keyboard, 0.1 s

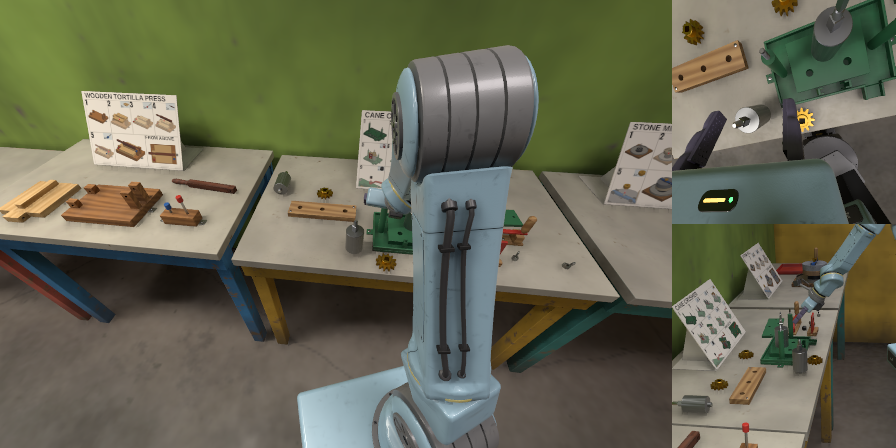R 162 496 562, 9 78 62, 98 5 -21, 71. Base. Camera 695, 0 71 71, 100 0 0

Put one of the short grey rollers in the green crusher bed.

> a4 f1 s2 e1
